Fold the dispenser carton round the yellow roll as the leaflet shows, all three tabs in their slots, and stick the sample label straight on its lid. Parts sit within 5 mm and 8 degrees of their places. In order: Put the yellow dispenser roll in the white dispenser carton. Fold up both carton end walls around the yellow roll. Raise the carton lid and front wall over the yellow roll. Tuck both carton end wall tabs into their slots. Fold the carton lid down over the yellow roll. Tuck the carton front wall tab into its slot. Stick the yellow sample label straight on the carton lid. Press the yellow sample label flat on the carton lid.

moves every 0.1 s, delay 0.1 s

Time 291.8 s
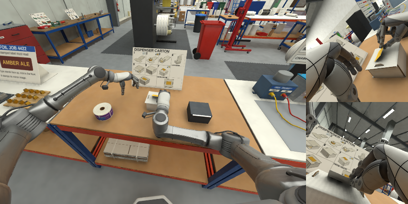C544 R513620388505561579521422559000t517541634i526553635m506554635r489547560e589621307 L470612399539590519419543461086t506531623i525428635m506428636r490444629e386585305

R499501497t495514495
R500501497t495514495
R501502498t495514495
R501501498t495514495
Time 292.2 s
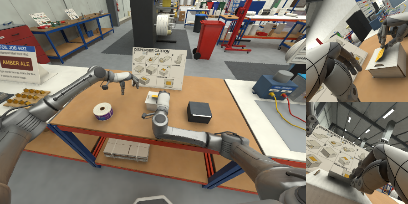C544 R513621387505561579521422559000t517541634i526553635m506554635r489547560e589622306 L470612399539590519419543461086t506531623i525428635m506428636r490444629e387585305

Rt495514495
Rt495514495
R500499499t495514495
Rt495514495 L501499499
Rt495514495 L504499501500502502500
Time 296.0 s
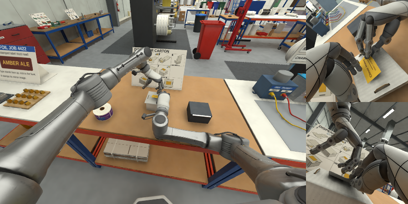C544 R513621387505561579521422559000t517541634i526553635m506554635r489547560e588622306 L503620401501600499402501519086t506531623i525428635m506428636r490444629e447564329

Rt495514495 L498505494
Rt495514495 L498505495
Rt495514495 L499504496
Rt495514495 L499503497
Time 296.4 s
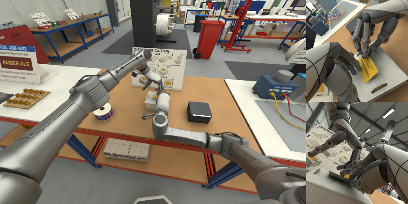C544 R513621387505561579521422559000t517541634i526553635m506554635r489547560e588622306 L503622400501600500402501519086t506531623i525428635m506428636r490444629e444567329

Rt495514495 L499503498
Rt495514495 L500503498
Rt495514495 L500501497i500499500
Rt495514495 Li500498501m500499500
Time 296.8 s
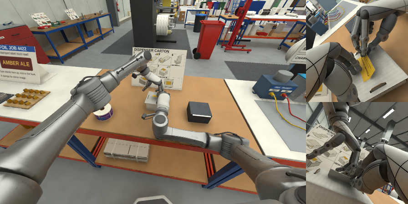C544 R513621387505561579521422559000t517541634i526553635m506554635r489547560e588622306 L503624401502600499402502519086t506531623i525429635m506428635r490444629e445567329

Rt495514494i498494497 Li500497501
Rt495514494 Li500496501m501498500
Rt495514495 Li500495501m501500500
Rt497507498i499497499m500498499 Lm500501500
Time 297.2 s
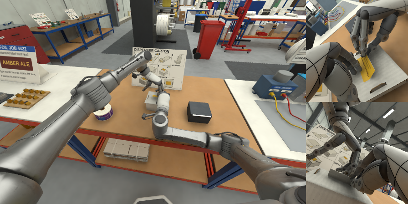C544 R513621387505561579521422559000t517541634i525553635m506554635r489547560e588622306 L503624401502600499402502519086t506531623i525429635m506427635r490444629e445567329

Rt500500501i500499500m500499500 Li500495501
Rt500499500i500500501m500501500
Rt500499500i500501500
Rt500499499i500502500m500502499
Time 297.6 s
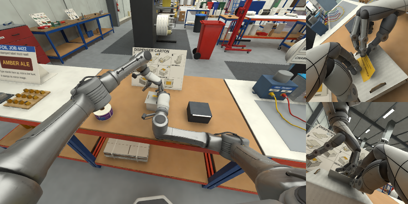C544 R513621387505561579521422559000t517540634i526554636m507555636r489547560e588622306 L503624401502600499402502519086t506531623i524428635m507428635r490444629e445567329

Rt500499500i501505501m500502500 Li501496501
Rt499496499i501508500m500505500 Li502497501
Rt499495500i500509499m500507500r500498505 Li502498501
Rt499494500i500506499m500506500
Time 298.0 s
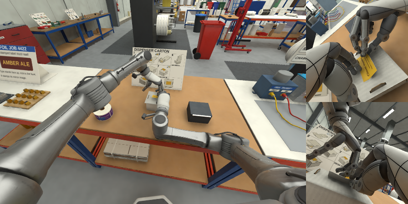C544 R513621387505561579521422559002t517538634i525555636m507558635r489547560e588622306 L503624401502600499402502519087t506531623i525427635m507428635r490444629e445567329

Ri500507500r500499506 L499501497i500499501
Rt500497500r500499506 Li499500500
Rr500499505 Li498500500
Rt500499501r500499504 Li498500499
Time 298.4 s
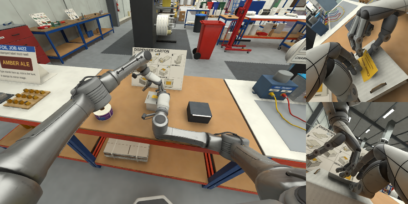C544 R513621387505561579521422559014t516533634i525563635m507563635r489545567e588622306 L503624401502600499402502519086t506531623i526428636m507428635r490444629e445567329

Li498500499
Li498500499
Li499500500
Rt500500501 Li501500501m500499500
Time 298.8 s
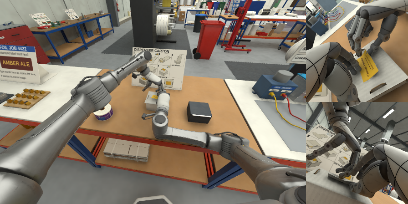C544 R513621387505561579521422559015t516533634i525564635m507563635r489544571e588622306 L503624401502600499402502519086t506531623i523428635m507428635r490444629e445568329

R499500499 Li503500501
Rt500501500 Li503501501
Li503500501
R499499500t500499499 Li503499501
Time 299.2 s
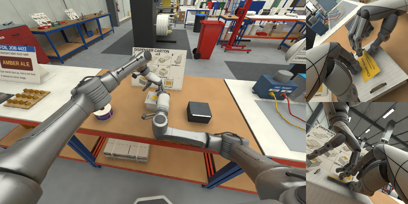C544 R513621387505561579521422559014t516534635i525564635m507563635r489544571e588622306 L503624401502600499402502519086t506531623i525429635m507427635r490444629e445567329

Li502498501
Li500496500
R499499499 Li498495500
Li497494499
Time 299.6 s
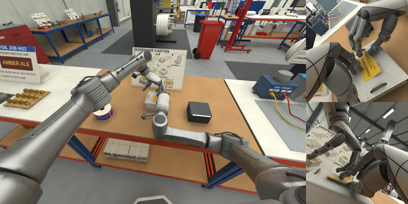C544 R513621387505561579521422559014t516534634i525564635m507563635r489544571e588622306 L503624401502600499402502519086t506531623i527429636m507427635r490444629e445567329

R499499498 Li497495500
R499498496 Li497496500
R498498493 Li498499501m500501500
R497498490t500501500 Li500503501
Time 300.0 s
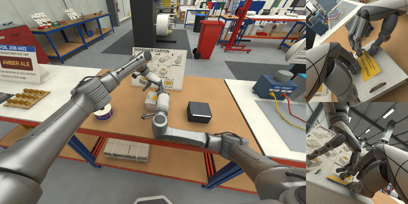C544 R513621386505561579521422559014t516533634i525564635m507563635r489544571e588622306 L503624400502600499402502519088t506531623i523425635m507427635r490444629e445567329

R497498488 Li502506501
R497497486e500501499 Li503506500
R497496484 Li502506500
R497494482 Li502505499
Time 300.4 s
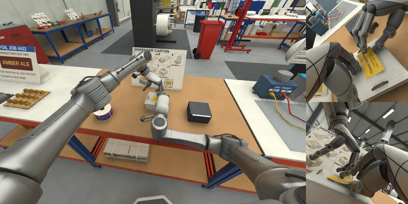C544 R512621382505561579521422559014t516534634i525564635m507563635r489544571e588623305 L503624401502600499402502519086t506531623i525428636m507428635r490444629e445567329

R498491479 Li501503499
R499487477 Li500498499
R499485477e500501499 Li498494499
R499486480 Lm500499500
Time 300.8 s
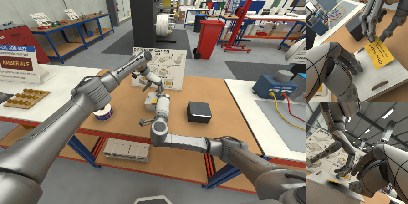C544 R511617374505561579521422559014t516534634i525564635m507563635r489544571e587625303 L503624401502600499402502519084t506531623i526432635m507428635r490444629e445568329

R499490486 Li499497500
R499495493 Li500500501m500499501
Li500501501
Li500503501
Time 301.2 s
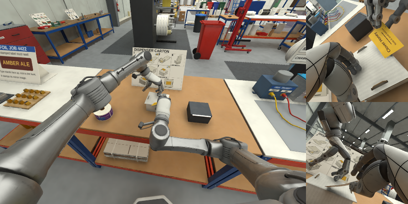C544 R511613368505561579521422559014t516534634i525564635m507563635r489544571e587626303 L503624401502600500402502519087t506531623i525426635m506428635r490444629e445568329

Li500504501
Ri500499500m500498500
Ri500496500m500495500 Li501504500
Li501504498
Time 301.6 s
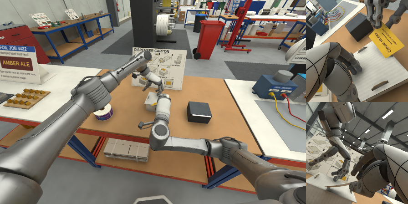C544 R511613368505561579521422559013t516534634i525564635m507563635r489544571e587626303 L503624401502600499402502519087t506531623i525428636m507427636r490444629e445567329

Ri500496500m500495500 Li501500499m500501499
Ri500496500m500495500 Li501496499
Ri500496500 Li500496500
R500499499i500496500 Li499497500m500502500
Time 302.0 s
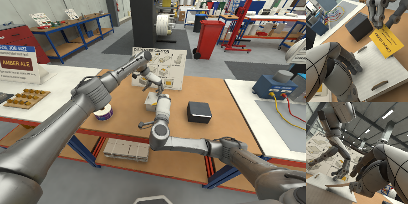C544 R511613368505561579521422559008t516534634i525559635m507557635r489544571e587625303 L503624401502600499402502519086t506531623i526430635m506427635r490444629e445568329

Rt500504499i500500499m500499499 Li498498501
Rt500505499r500500497 Li497498501
Li497500501
Rt500503500i500500501m500499500r500500497 Lm500499500
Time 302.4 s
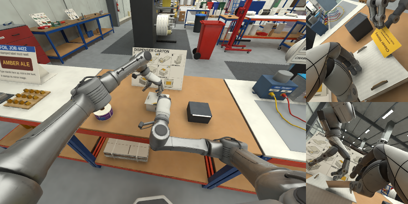C544 R511613368505561579521422559003t516537634i525557634m507555635r489544571e587625303 L503624401502600499402502519086t506531623i524428635m506429635r490444629e445568329

Rt500502500r500500497 Li501501501
Li503500500
Rt500502499i500498499m500498499r500501498
Rt500502499i500498499 Li504499499
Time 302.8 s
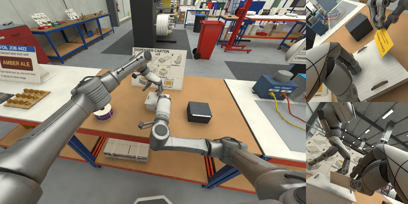C544 R511613368505561579521422559000t517539633i525557635m507554635r489544566e587625303 L503624401502600499402502519086t506531623i524429636m506428635r490444629e446567329

Rr500501499
R499499499501499500500t500503500i499498500m500498500r500500499 Li503498500
R500499501501498500500t500504499m500498499r500500498 L499499497i500497501
R501499504501496501500t500505499 L499497497i497497501m500499501
